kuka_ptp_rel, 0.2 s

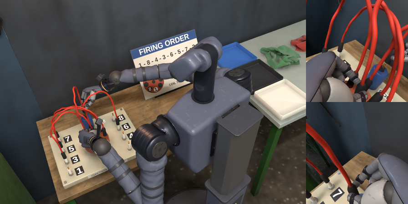R joints 73 -2 -82 56 83 -29 50, 619 240 179, -24 73 -64, 95 31 0, 3, tips 16 34 123, 16 59 125, 7 45 62, -10 43 56, -22 42 50. L joints -12 9 19 136 25 -64 59, 473 280 159, 59 -57 -57, -70 -72 0, 4, tips 17 -33 124, 16 -60 125, 7 -45 62, -10 -43 56, -22 -42 50. Torso joints 680. Base. Camera -459 571 1218, 59 -41 -70, -62 -78 -6

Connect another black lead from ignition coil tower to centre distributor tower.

R: PTP_REL {A1 0.15, A2 -0.34, A3 -0.37, A4 -0.70, A5 0.86, A6 0.27, A7 -0.62}
R: GRIP(0.0)
R: SET_thumb({thumb_x -1.8, thumb_y -9.6, thumb_z 8.5})
R: SET_index({index_x -2.3, index_y 7.9, index_z 8.1})
R: SET_ring({ring_x -0.9, ring_y 1.1, ring_z -0.8})
L: PTP_REL {A1 0.01, A2 -0.06, A3 -0.37, A4 0.08, A5 -0.92, A6 -0.02, A7 0.65}
L: GRIP(0.0)
L: SET_thumb({thumb_x -1.5, thumb_y 0.0, thumb_z -1.1})
SET_torso({t1 -0.9})
